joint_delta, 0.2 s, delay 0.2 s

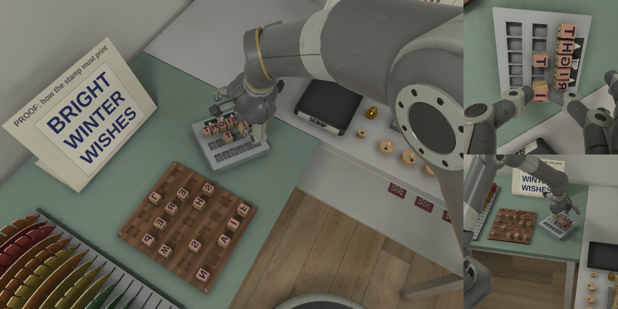R joints -12 41 -19 97 10 41 -23, 684 -29 70, 17 -2 -99, 98 -9 17, 17, tips 0 -21 175, 30 94 177, 0 19 177, -30 95 176. Torso joints 755. Camera 310 263 749, 40 -28 -87, -51 -86 5

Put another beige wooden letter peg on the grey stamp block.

R510514511501511480496485t500509497i500500500m500487495r500500500
